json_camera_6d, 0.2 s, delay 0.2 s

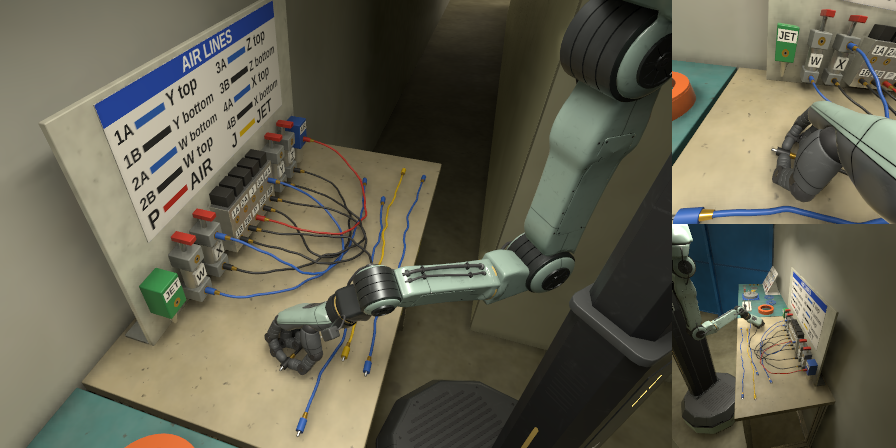R -95 278 844, -25 92 32, -78 -38 49, 0, tips 23 43 128, 25 70 129, 8 55 74, -14 52 66. Base. Camera 762, 0 -76 -66
{"arm": {"position": [-0.095, 0.278, 0.844], "rotation": [-0.570, 0.125, -0.812, -0.783, -0.381, 0.491], "gripper": 0.000, "thumb": [0.023, 0.043, 0.128], "index": [0.025, 0.070, 0.129], "middle": [0.008, 0.055, 0.074], "ring": [-0.014, 0.052, 0.066]}, "base": [0.000, 0.000, 0.000]}

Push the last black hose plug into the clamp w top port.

{"arm": {"position": [-0.095, 0.273, 0.840], "rotation": [-0.570, 0.124, -0.812, -0.783, -0.381, 0.491], "gripper": 0.000, "thumb": [0.024, 0.052, 0.123], "index": [0.026, 0.061, 0.125], "middle": [0.008, 0.054, 0.075], "ring": [-0.014, 0.052, 0.067]}, "base": [0.000, 0.000, 0.000]}
